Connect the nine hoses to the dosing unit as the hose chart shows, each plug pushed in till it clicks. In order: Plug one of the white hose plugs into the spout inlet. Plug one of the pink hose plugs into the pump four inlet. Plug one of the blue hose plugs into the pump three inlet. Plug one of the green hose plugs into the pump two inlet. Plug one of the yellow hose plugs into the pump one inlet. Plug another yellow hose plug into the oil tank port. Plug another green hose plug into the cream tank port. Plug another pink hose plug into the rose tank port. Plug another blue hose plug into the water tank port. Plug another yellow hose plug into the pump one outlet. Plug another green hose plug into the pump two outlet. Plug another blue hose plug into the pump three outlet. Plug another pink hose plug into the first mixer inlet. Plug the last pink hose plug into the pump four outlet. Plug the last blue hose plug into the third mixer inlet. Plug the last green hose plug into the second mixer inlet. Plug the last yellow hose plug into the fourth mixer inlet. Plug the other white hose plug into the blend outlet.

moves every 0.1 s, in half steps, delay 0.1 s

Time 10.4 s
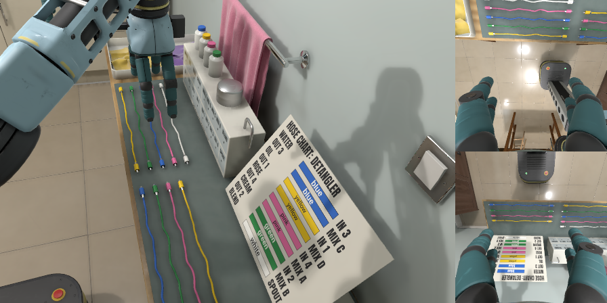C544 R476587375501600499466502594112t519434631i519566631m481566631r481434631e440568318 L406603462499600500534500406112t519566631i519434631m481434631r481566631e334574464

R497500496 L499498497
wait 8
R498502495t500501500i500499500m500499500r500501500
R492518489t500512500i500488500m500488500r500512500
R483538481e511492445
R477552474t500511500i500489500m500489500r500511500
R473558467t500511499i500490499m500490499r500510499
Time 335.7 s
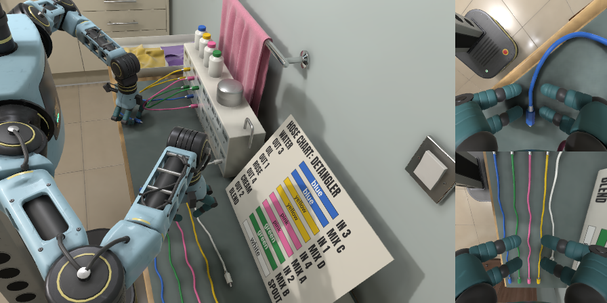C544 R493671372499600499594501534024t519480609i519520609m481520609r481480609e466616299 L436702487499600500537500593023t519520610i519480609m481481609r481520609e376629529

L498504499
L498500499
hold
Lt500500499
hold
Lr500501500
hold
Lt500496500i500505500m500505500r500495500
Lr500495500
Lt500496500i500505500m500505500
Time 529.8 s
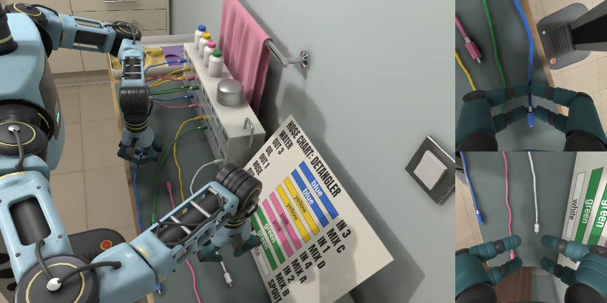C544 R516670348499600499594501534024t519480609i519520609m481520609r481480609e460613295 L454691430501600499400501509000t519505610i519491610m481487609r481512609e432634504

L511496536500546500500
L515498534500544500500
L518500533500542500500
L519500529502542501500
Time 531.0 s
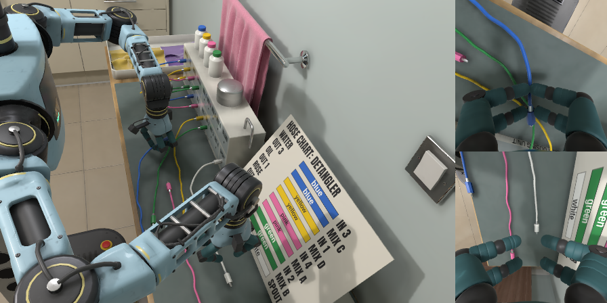C544 R516670348499600499594501534024t519480609i519520609m481520609r481480609e460613295 L466690446500600500434500575000t519505610i519491610m481487609r481512609e428626511

L535498519501532498500
L535502515501530498500
L536504513501530498500
L534508512501530498500
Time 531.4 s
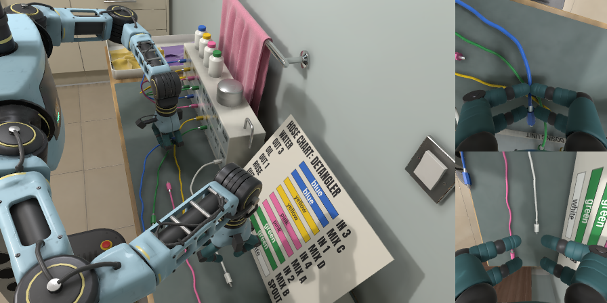C544 R516670348499600499594501534024t519480609i519520609m481520609r481480609e460613295 L473690449500600500450500587000t519505610i519491610m481487609r481512609e429625510

L533508514501528498500
L532508516501524498500
L532506516501520498500
L531504515499514497500
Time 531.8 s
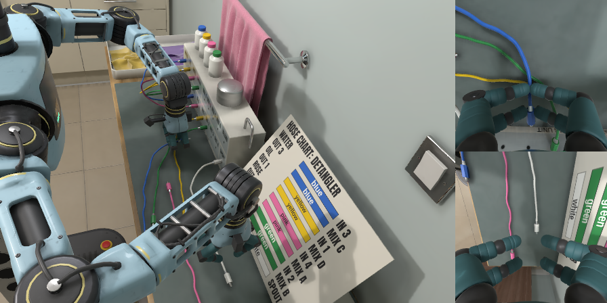C544 R516670348499600499594501534024t519480609i519520609m481520609r481480609e460613295 L479692451500600501465500594000t519505610i519491610m481487609r481512609e431625509

L527502513
L525502512499504497500
L526502510500502500500
L526500510
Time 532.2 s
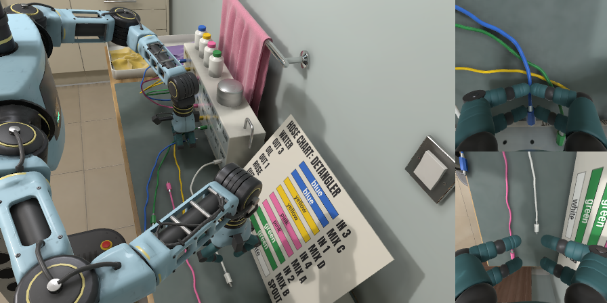C544 R516670348499600499594501534024t519480609i519520609m481520609r481480609e460613295 L485692453501600500471500596000t519505610i519491610m481487609r481512609e432625508

L526500510
L524500509
L523500509
hold
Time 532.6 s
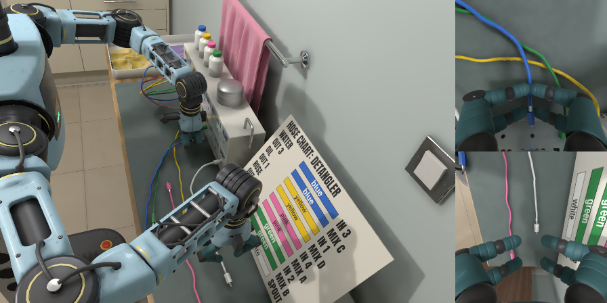C544 R516670348499600499594501534024t519480609i519520609m481520609r481480609e460613295 L490693455501600500472500596000t519505610i519491610m481487609r481512609e434625505

hold
hold
L499498502
hold
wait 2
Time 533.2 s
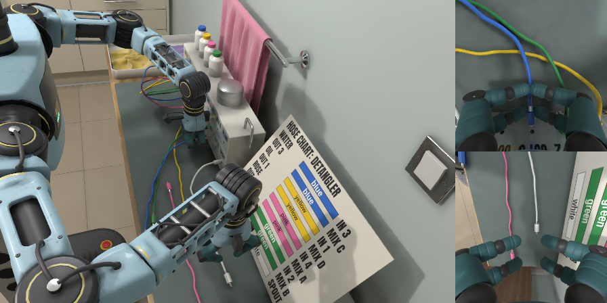C544 R516670348499600499594501534024t519480609i519520609m481520609r481480609e460613295 L492693456501600500472500596000t519505610i519491610m481487609r481512609e434625505

L499498502e503492499
L503498504
L505496504
L506496505
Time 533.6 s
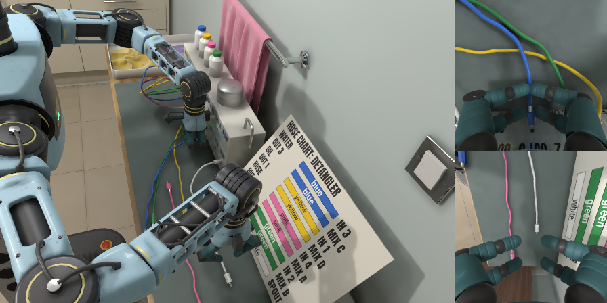C544 R516670348499600499594501534024t519480609i519520609m481520609r481480609e460613295 L492693456501600500472500596000t519505610i519491610m481487609r481512609e435624505

L508496506
L506498505
L505498503
L504498502
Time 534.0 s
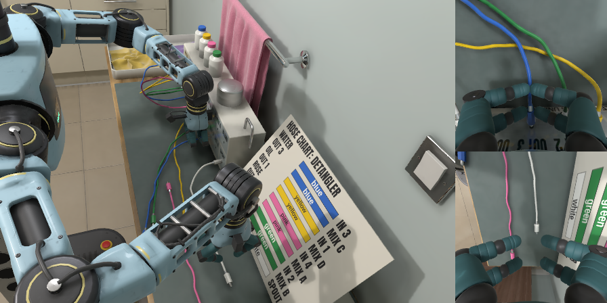C544 R516670348499600499594501534024t519480609i519520609m481520609r481480609e460613295 L494692457501600500472500596000t519505610i519491610m481487609r481512609e435624504

L504498502
L503498504
L503500504
hold
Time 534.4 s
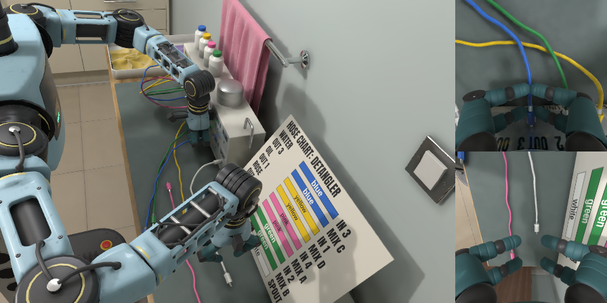C544 R516670348499600499594501534024t519480609i519520609m481520609r481480609e460613295 L495692457501600500472500596000t519505610i519491610m481487609r481512609e436624503

L501500503
hold
L503500504
hold
L503498504
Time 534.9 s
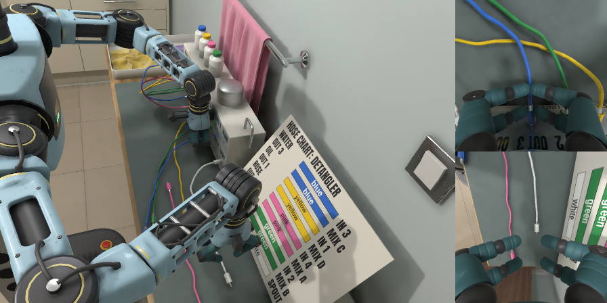C544 R516670348499600499594501534024t519480609i519520609m481520609r481480609e460613295 L495692457501600500472500596000t519505610i519491610m481488609r481511609e436624503

L504498502
hold
L497500501
hold
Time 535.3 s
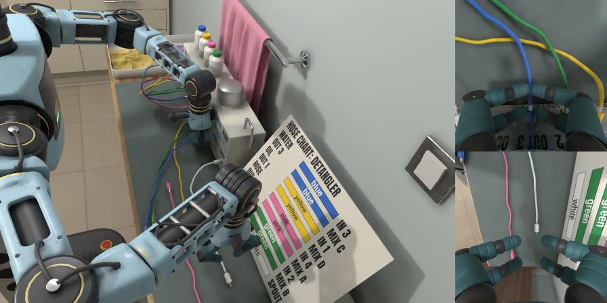C544 R516670348499600499594501534024t519480609i519520609m481520609r481480609e460613295 L496692457501600500472500596000t519505610i519491610m481488609r481511609e436624503

hold
L497498501
hold
hold
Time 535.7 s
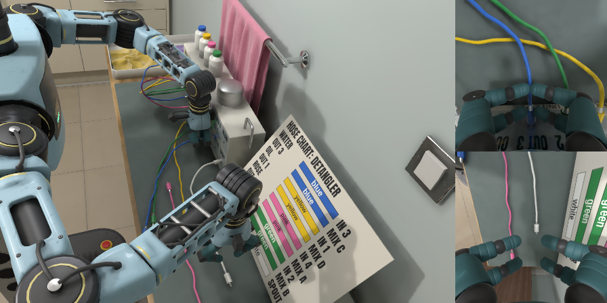C544 R516670348499600499594501534024t519480609i519520609m481520609r481480609e460613295 L495692457501600500472500596000t519505610i519491610m481488609r481511609e436624503

hold
Lt500493494i500510492m500508494r500492494
Lt500492494i500512491m500510493r500490493
L498498504t500492493
L500500504
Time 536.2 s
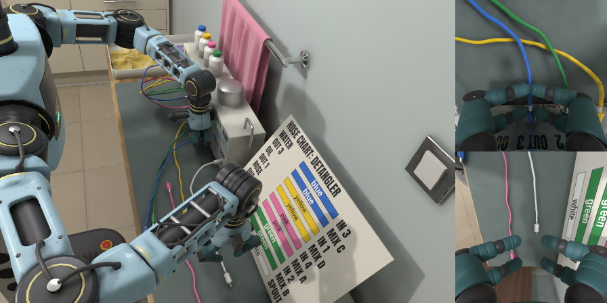C544 R516670348499600499594501534024t519480609i519520609m481520609r481480609e460613295 L495692457501600500472500596000t519505610i519491610m481488608r481511608e436624503

L502500505
Li500512491m500510493
L505500504
L506500505
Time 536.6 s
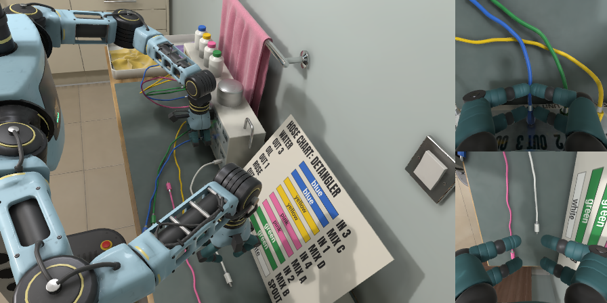C544 R516670348499600499594501534024t519480609i519520609m481520609r481480609e460613295 L495692457501600500472500596000t519505610i519491610m481488608r481511608e436624503

L507500503
L509498504
L511498505
hold
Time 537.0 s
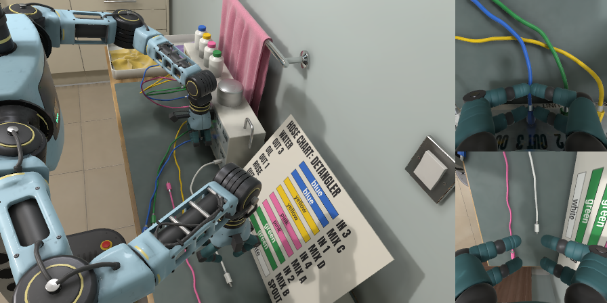C544 R516670348499600499594501534024t519480609i519520609m481520609r481480609e460613295 L496692457501600500472500596000t519505610i519491610m481488608r481511608e436624503

L510500507
Lt500493494i500511492m500508495r500493495
L506500505t500495497i500508495m500505498r500496498
Lt500496497i500505496m500502499r500499499
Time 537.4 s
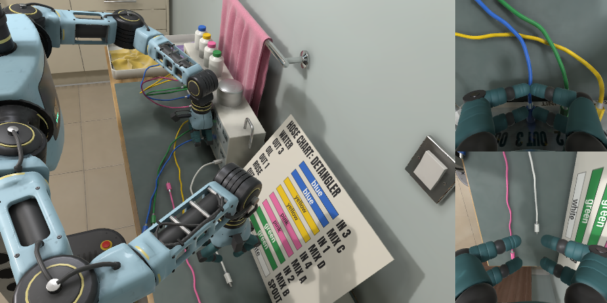C544 R516670348499600499594501534024t519480609i519520609m481520609r481480609e460614295 L497692458501600500472500596000t519505610i519491610m481489607r481510607e436624502

hold
Lt500496497i500506496
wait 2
L501500503
L497500501
L494500499
L491500500
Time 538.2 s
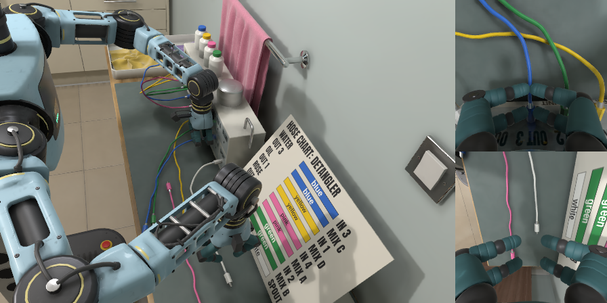C544 R516670348499600499594501534024t519480609i519520609m481520609r481480609e460614295 L497692458501600500472500596000t519505610i519491610m481489608r481510607e436624502

hold
hold
hold
hold
hold
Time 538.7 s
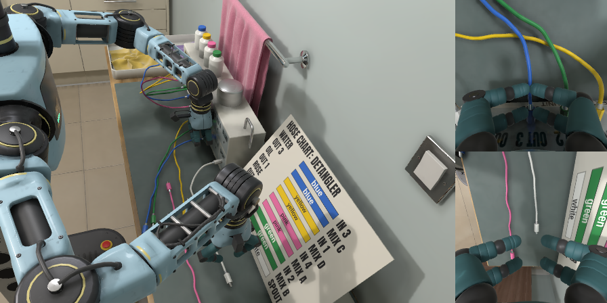C544 R516670348499600499594501534024t519480609i519520609m481520609r481480609e460613295 L497692458501600500472500596000t519505610i519491610m481489607r481510607e436624503

L497500501t500498498i500505497m500502500r500499500
Lt500504499i500499498m500498501r500503501
Lt500509499i500492499m500493502r500508502
Lt500513499i500490499m500492501r500509502
Lt500511500i500491500m500492501r500508501
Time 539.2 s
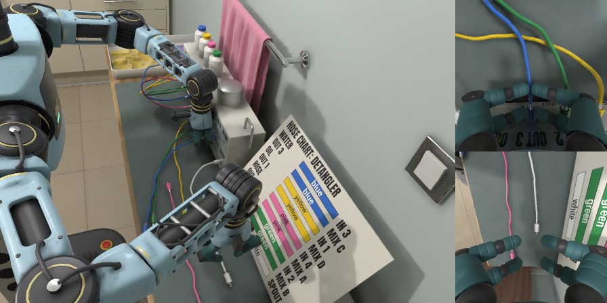C544 R516670348499600499594501534024t519480609i519520609m481520609r481480609e460613295 L497692458501600500472500596004t519509609i519489609m481487608r481513608e436624503

Lm500496501r500504501
hold
hold
hold
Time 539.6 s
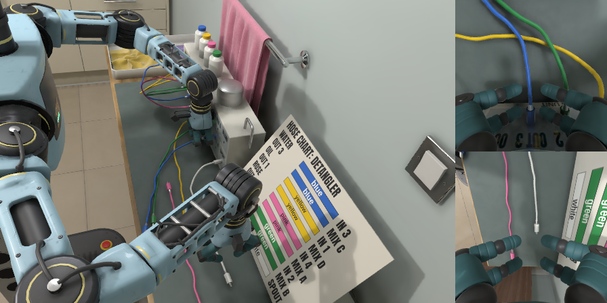C544 R516670348499600499594501534024t519480609i519520609m481520609r481480609e460613295 L497692458501600500472500596023t519520609i519480609m481480610r481520609e436624503

L494490499
L487482498
L486474498
L484474497
L484476497
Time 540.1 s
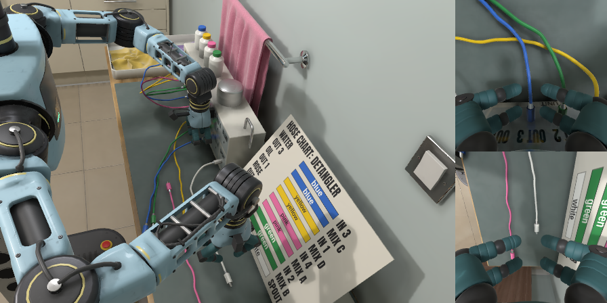C544 R516670348499600499594501534024t519480609i519520609m481520609r481480609e460613295 L495690457501600500472500596023t519520609i519480609m481480610r481520609e435623504

L482482496
L479486492500498500500
L478488490500496500500
L476488486500490500500
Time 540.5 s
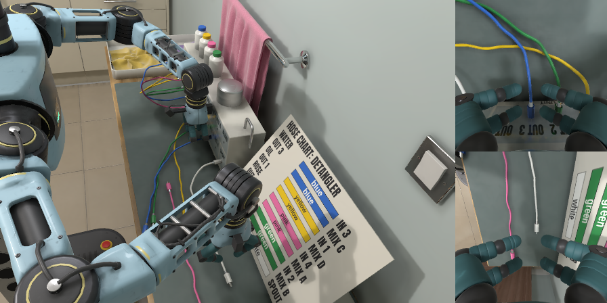C544 R516670348499600499594501534024t519480609i519520609m481520609r481480609e460613295 L493687456501600500472500596023t519520609i519480609m481480610r481520609e435622505

L476490482500486500500
L474490476500480500500
L474490472499474502500
L473490467499468502500
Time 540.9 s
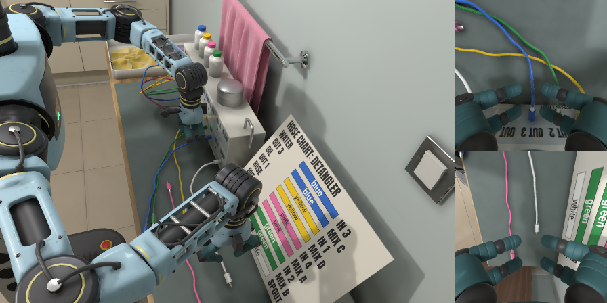C544 R516670348499600499594501534024t519480609i519520609m481520609r481480609e460613295 L489685453502600501464500593023t519520609i519480609m481480610r481520609e434622506

L473492463497462501500
L476494462498458499500e510498489
L477494460498458499500
L479496461500458500500
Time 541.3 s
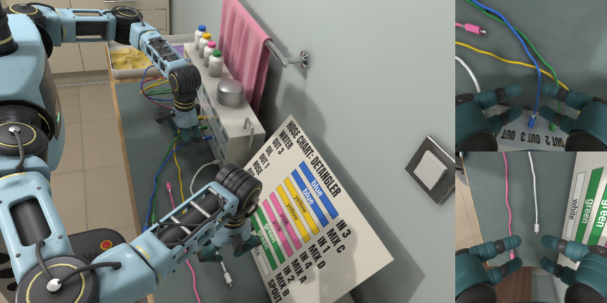C544 R516670348499600499594501534024t519480609i519520609m481520609r481480609e460613295 L485684447501600500445500584023t519520609i519480609m481480610r481520609e435622505

L481496460499458502500
L483498461499458502500
L484500459497456501500
L486502460498456499500
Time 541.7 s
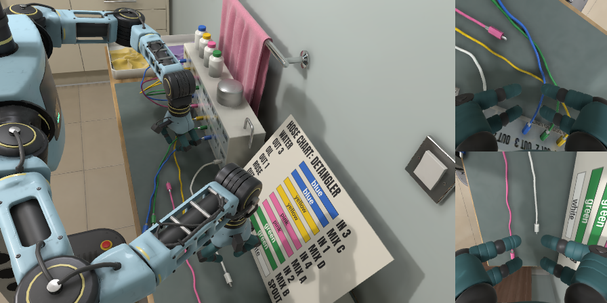C544 R516670348499600499594501534024t519480609i519520609m481520609r481480609e460614295 L481683440501600500426500567023t519520609i519480609m481480610r481520609e437623502

L489502459498454499500
L489504459500454500500
L491504458498454499500
L491504458498456499500
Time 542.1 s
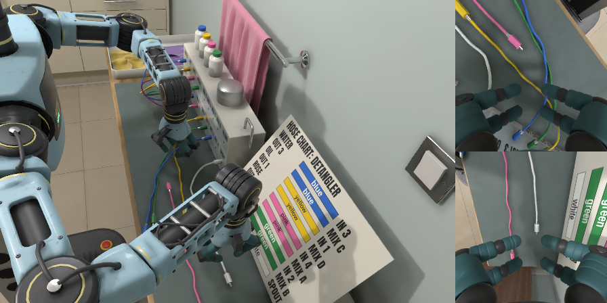C544 R516670348499600499594501534024t519480609i519520609m481520609r481480609e460614295 L480684433500600500411500545023t519520609i519480609m481480610r481520609e440625497

L493502459498456499500
L493502459497458501500
L497504461497460501500
L498504462498464499500e513504468
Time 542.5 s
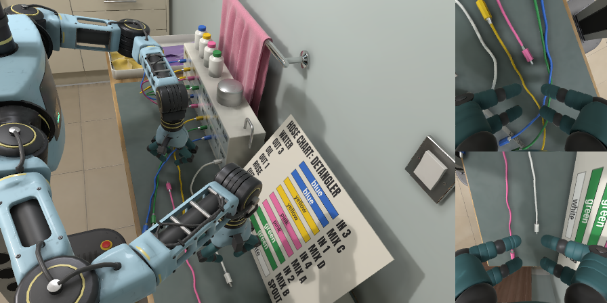C544 R516670348499600499594501534024t519480609i519520609m481520609r481480609e460614295 L478684425500600500402500520023t519520609i519480609m481480610r481520609e442627492

L496506463498466499500
L495506464498468499500
L496508467498472499500
L497510470498474499500
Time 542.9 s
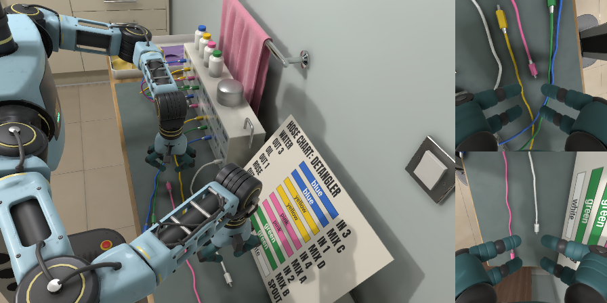C544 R516670348499600499594501534024t519480609i519520609m481520609r481480609e460613295 L478685418500600499400500499023t519520609i519480609m481480610r481520609e444628487

L498514472500476500500
L498516472500480500500
L498520472498482499500
L499520475499484497500
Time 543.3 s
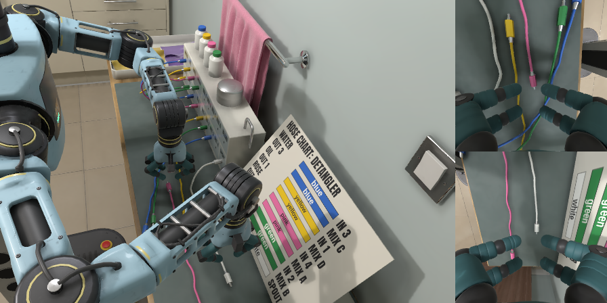C544 R516670348499600499594501534024t519480609i519520609m481520609r481480609e460613295 L478688413500600499401500484023t519520609i519480609m481480610r481520609e445630483

L500520478499486497500
L501518480499486497500
L501518480498488499500
L500516482498488499500
